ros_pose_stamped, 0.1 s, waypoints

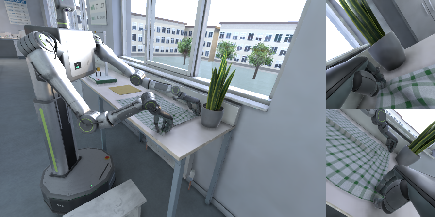R 700 -173 868, 1 1 -100, 71 71 1, 23, tips 18 33 148, 25 73 150, 5 74 149, -15 76 144, -33 76 130. L 954 115 867, 43 -15 -89, -84 31 -45, 0, tips 19 -57 146, 27 -64 150, 6 -58 149, -15 -57 145, -33 -60 130. Camera 738 -1000 1380, -4 91 -41, 99 8 9
right_pose: {position: {x: 0.7001, y: -0.1731, z: 0.8684}, orientation: {x: 0.382, y: 0.924, z: 0.006, w: 0.005}}
right_gripper: {position: 0.0227}
right_thumb: {thumb_x: 0.0179, thumb_y: 0.0333, thumb_z: 0.1482}
right_index: {index_x: 0.0251, index_y: 0.0730, index_z: 0.1498}
right_middle: {middle_x: 0.0049, middle_y: 0.0745, middle_z: 0.1490}
right_ring: {ring_x: -0.0153, ring_y: 0.0762, ring_z: 0.1443}
right_little: {little_x: -0.0331, little_y: 0.0760, little_z: 0.1298}
left_pose: {position: {x: 0.9538, y: 0.1150, z: 0.8669}, orientation: {x: -0.556, y: 0.798, z: -0.191, w: 0.135}}
left_gripper: {position: 0.0000}
left_thumb: {thumb_x: 0.0186, thumb_y: -0.0567, thumb_z: 0.1455}
left_index: {index_x: 0.0270, index_y: -0.0639, index_z: 0.1497}
left_middle: {middle_x: 0.0063, middle_y: -0.0581, middle_z: 0.1486}
left_ring: {ring_x: -0.0149, ring_y: -0.0572, ring_z: 0.1447}
left_little: {little_x: -0.0329, little_y: -0.0600, little_z: 0.1299}

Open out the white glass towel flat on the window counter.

right_pose: {position: {x: 0.6995, y: -0.1739, z: 0.8638}, orientation: {x: 0.383, y: 0.924, z: 0.006, w: 0.005}}
right_gripper: {position: 0.0071}
right_thumb: {thumb_x: 0.0180, thumb_y: 0.0415, thumb_z: 0.1480}
right_index: {index_x: 0.0252, index_y: 0.0627, index_z: 0.1489}
right_middle: {middle_x: 0.0049, middle_y: 0.0667, middle_z: 0.1491}
right_ring: {ring_x: -0.0153, ring_y: 0.0698, ring_z: 0.1443}
right_little: {little_x: -0.0331, little_y: 0.0679, little_z: 0.1299}
left_pose: {position: {x: 0.9529, y: 0.1149, z: 0.8636}, orientation: {x: -0.552, y: 0.801, z: -0.189, w: 0.137}}
left_thumb: {thumb_x: 0.0228, thumb_y: -0.0882, thumb_z: 0.1274}
left_index: {index_x: 0.0230, index_y: -0.0416, index_z: 0.1395}
left_middle: {middle_x: 0.0060, middle_y: -0.0477, middle_z: 0.1432}
left_little: {little_x: -0.0328, little_y: -0.0600, little_z: 0.1299}
